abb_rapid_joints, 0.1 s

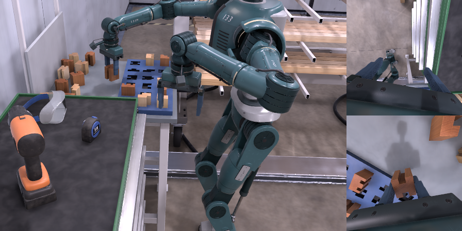R joints 77 38 -86 72 -99 83 -8, 559 -249 85, 1 0 -100, 69 -73 1, 46. L joints 109 88 -96 133 -81 99 -65, 300 340 233, 0 0 -100, 94 -34 0, 110. Torso joints 460. Base. Camera 408 1358 825, -7 -85 -52, -100 6 4
T_ROB_R: MoveAbsJ [77.2,37.6,-85.6,72.4,-99.1,83.5,-8.4], vmax, fine, tool0;
T_ROB_R: g_MoveTo 45.5;
T_ROB_L: MoveAbsJ [108.7,88.1,-96.2,133.1,-80.9,98.5,-64.5], vmax, fine, tool0;
T_ROB_L: g_MoveTo 110.0;
Set_torso [460.4];
Set_base [0.0,0.0,0.0];

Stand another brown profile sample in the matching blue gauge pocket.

T_ROB_R: MoveAbsJ [76.4,44.5,-84.7,76.6,-98.4,83.6,-2.8], vmax, fine, tool0;
T_ROB_R: g_MoveTo 40.8;
T_ROB_L: MoveAbsJ [108.7,88.1,-96.2,133.2,-80.9,98.6,-64.5], vmax, fine, tool0;
